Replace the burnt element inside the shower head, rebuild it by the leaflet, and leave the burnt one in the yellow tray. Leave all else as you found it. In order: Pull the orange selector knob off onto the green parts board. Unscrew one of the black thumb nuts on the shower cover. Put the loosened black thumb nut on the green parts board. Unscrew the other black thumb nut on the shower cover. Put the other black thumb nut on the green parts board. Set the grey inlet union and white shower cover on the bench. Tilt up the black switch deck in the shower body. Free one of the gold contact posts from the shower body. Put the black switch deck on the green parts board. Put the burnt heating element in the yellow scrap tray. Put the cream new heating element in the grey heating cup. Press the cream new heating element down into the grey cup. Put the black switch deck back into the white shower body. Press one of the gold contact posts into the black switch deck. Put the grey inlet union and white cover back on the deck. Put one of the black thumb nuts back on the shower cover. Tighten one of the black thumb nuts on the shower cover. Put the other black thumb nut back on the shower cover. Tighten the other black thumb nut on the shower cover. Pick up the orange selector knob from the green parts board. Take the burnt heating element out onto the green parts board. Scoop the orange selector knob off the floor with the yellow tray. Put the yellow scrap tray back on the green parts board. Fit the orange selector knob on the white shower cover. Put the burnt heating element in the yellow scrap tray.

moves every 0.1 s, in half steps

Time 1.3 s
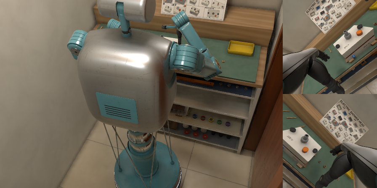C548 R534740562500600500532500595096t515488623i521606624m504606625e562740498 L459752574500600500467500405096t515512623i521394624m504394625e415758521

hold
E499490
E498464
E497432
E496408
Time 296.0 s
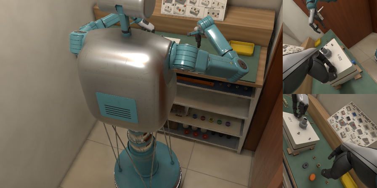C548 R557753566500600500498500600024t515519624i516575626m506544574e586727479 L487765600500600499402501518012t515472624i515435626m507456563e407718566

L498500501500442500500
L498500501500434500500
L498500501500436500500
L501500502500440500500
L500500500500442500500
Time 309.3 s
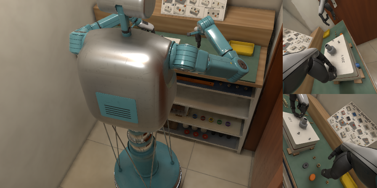C548 R557753566500600500498500600024t515519624i516575626m506544574e586727479 L487764600501600500401501489011t515471624i515433625m507455563e401720564

L500500500499480503500
L500498500500472500500
L500498500502468499500
L500500500500468500500
L500500500500468500500
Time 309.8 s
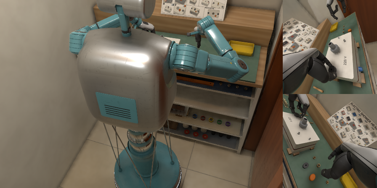C548 R557753566500600500498500600024t515519624i516575626m506544574e586727479 L487764600500600500407500464011t515471624i515434625m507455563e399721563

L498500501500468500500
L498500501500468500500
L498498501500468500500
L500498500500466500500
L500500500500466500500
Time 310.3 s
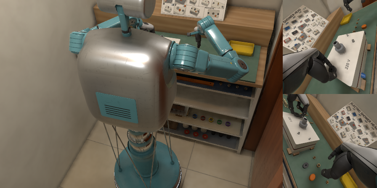C548 R557753566500600500498500600024t515519624i516575626m506544574e586727479 L487764600500600500421500439011t515471624i515434625m507455563e399724561

L500500500500468500500
L500500500501468502500
L500500500501468502500
L500500500500468500500
L500498500500468500500
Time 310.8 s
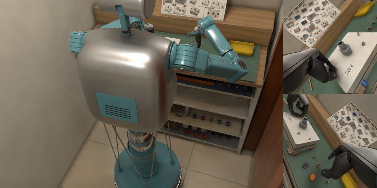C548 R557753566500600500498500600024t515519624i516575626m506544574e586727479 L487764600500600500442500419011t515471624i515434625m507455563e402727560

L500500500500468500500
L500500500500468500500
L500500500500476500500
L500500500501488502500
hold
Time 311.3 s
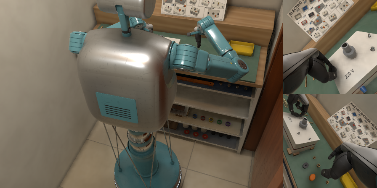C548 R557753566500600500498500600024t515519624i516575626m506544574e586727479 L487764600500600500459500409011t515471624i515434625m507455563e406729559

hold
L498500501500494500500
L498500501500468500500
L500500500500438500500
L501500502500422500500
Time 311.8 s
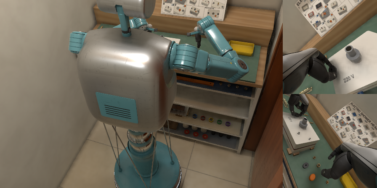C548 R557753566500600500499500600024t515519624i516575626m506544574e586727479 L487764600500600500487500401012t515471624i515434625m507455563e412731558

L501498502500418500500
L500498500501418502500
L500500500501422502500
L500500500501436502500
L500498500500450500500
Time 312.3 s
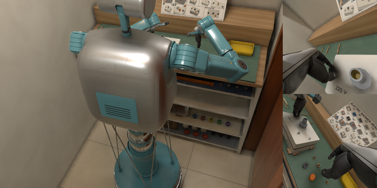C548 R557753566500600500498500600024t515519624i516575626m506544574e586727479 L487764600500600500550500414012t515471624i515434625m507455563e431732555

L500498500500456500500
L500498500500458500500
Re501502502 L500498500501458502500e596528408
L500500500501460502500e622548387
Re500500500 L502500499500500500500t503488498e543536446
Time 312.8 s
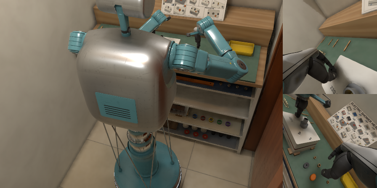C548 R557753566500600500498500600024t515519624i516575626m506544574e586727479 L487764600501600499577499436011t514470624i515433625m507455563e449734542

Le462486527
Lt503491498e437464563
hold
hold
hold
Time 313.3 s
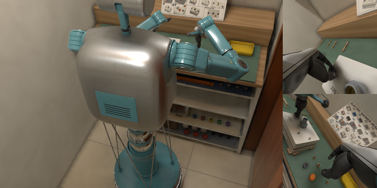C548 R557753566500600500498500600024t515519624i516575626m506544574e586725478 L487764601501600501571500430011t515470624i515433625m507455563e442731548

hold
hold
hold
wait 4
L500500500500500500500
hold
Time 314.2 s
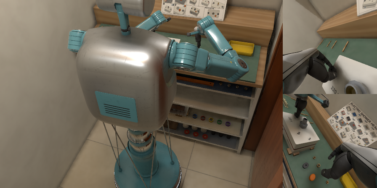C548 R557753566500600500498500600024t515519624i516575626m506544574e586725478 L487764601501600501571500430011t515470624i515433625m507455563e442731548

hold
hold
hold
hold
L503498501e515510480
L501496502e526516466
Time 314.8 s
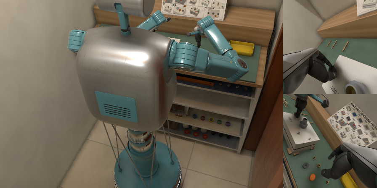C548 R557753566500600500498500600024t515519624i516575626m506544574e586725478 L487764601501600500571499430011t515470624i515433625m507455563e443732546

L500498500
L500496500
hold
L500500500
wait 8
Lt501490497
L501500502
hold
hold
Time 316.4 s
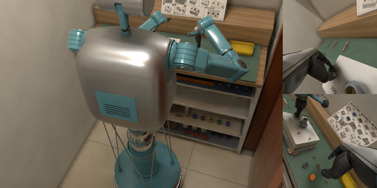C548 R557753566500600500498500600024t515519624i516575626m506544574e586725478 L487764601501600501571500430013t515472625i515432625m507455563e445733543

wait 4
L500500500t500494499i501506499
Lt500499500i500501500
Lt500501500i500499500
Lt500501500i500499500
Lt500502500i500498500
Lt500503500i500497500
Lt500504500i500497500
Lt500504500i500499500m500501503
Lm500501507
Lm500502507
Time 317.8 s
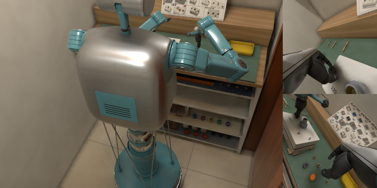C548 R557753566500600500498500600024t515519624i516575626m506544574e586725478 L487764601501600501571500430019t515477624i515429625m507456566e445733543

Li501500500m499501507
Lm499500505
Lm500500502
Lm500499502
hold
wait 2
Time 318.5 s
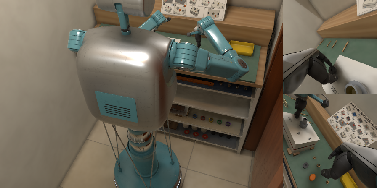C548 R557753566500600500498500600024t515519624i516575626m506544574e586725478 L487764601501600501571500430019t514477624i516429625m506456574e445733543

hold
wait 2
L500500500500508500500
L498500501500528500500
L498500501500548500500
L496500502500556500500
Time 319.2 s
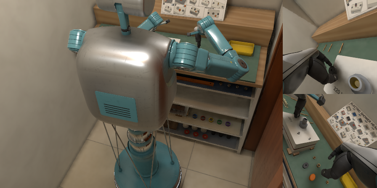C548 R557753566500600500498500600024t515519624i516575626m506544574e586725478 L487764601501600500553500415019t515477624i516429625m506456574e441736543

L497500499500556500500
L498500501500556500500
L498502501499556498500
L498500501499556498500
L500500500500556500500
